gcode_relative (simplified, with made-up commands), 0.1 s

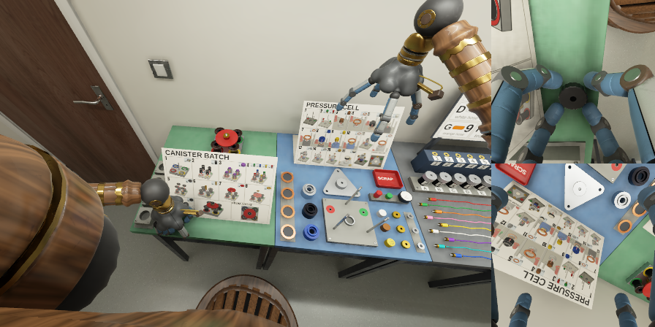R 751 -213 1235, 0 0 -100, 0 100 0, 195, tips 0 -110 179, 109 0 179, 0 109 179, -109 0 179. L 300 368 870, -1 0 -100, -54 -84 0, 45, tips 0 32 179, 32 0 179, 0 -32 179, -32 0 179. Base. Camera 106 24 1720, 54 18 -82, 31 -95 0

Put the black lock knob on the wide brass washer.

T2 G91 G1 X0.0 Y0.0 Z0.0 A0.0 B0.0 C0.0 S43.6
T2 M100 (thumb) 0.0 -1.5 -0.3
T2 M100 (index) -1.7 0.0 -0.1
T2 M100 (middle) 0.0 1.7 -0.1
T2 M100 (ring) 1.7 -0.1 -0.1
